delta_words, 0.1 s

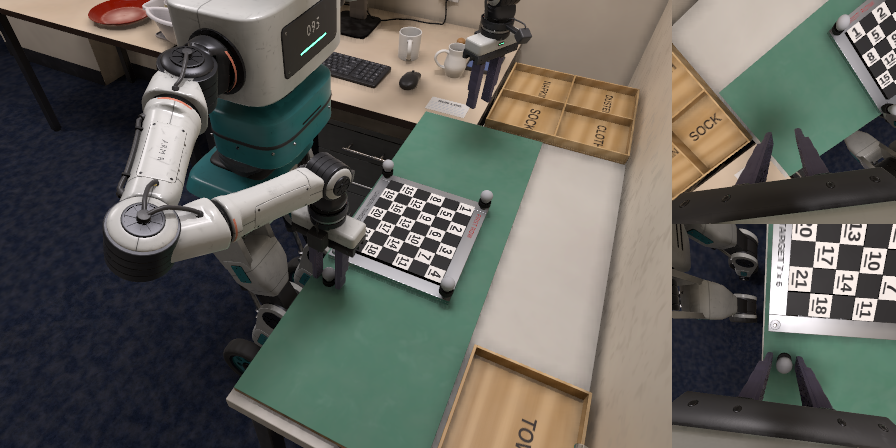R -18 759 587, -1 100 0, 85 0 -53, 41. L 349 641 1041, 0 100 0, -83 0 -55, 40. Base. Camera 788, 0 72 69, 100 1 0

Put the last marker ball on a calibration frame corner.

R right 0 close 20 L right 0 B500500500
